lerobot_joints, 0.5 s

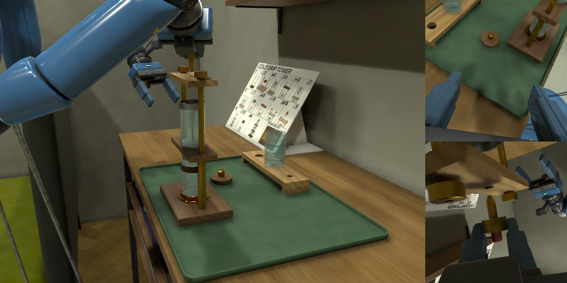R joints 9 -7 134 62 -95 129, 425 -73 351, 35 84 -42, -92 39 0, 27. L joints 30 -4 113 50 -107 100, 426 226 200, 30 -68 -67, -92 -40 0, 80. Torso joints 845. Base. Camera 213 -787 378, 32 90 -29, 94 -34 0
{"right_j1.pos": 9.4, "right_j2.pos": -6.9, "right_j3.pos": 133.8, "right_j4.pos": 62.3, "right_j5.pos": -94.9, "right_j6.pos": 128.7, "right_grip.pos": 28, "left_j1.pos": 30.2, "left_j2.pos": -4.3, "left_j3.pos": 112.8, "left_j4.pos": 50.4, "left_j5.pos": -107.0, "left_j6.pos": 99.8, "left_grip.pos": 85, "t1.pos": 844.8, "forward.pos": 0.0, "left.pos": 0.0, "turn_left.pos": 0.0}

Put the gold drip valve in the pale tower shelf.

{"right_j1.pos": 9.4, "right_j2.pos": -7.4, "right_j3.pos": 132.8, "right_j4.pos": 62.2, "right_j5.pos": -94.2, "right_j6.pos": 127.3, "right_grip.pos": 0, "left_j1.pos": 30.1, "left_j2.pos": -4.2, "left_j3.pos": 112.7, "left_j4.pos": 50.3, "left_j5.pos": -106.9, "left_j6.pos": 99.8, "left_grip.pos": 85, "t1.pos": 844.8, "forward.pos": 0.2, "left.pos": 0.1, "turn_left.pos": 0.0}
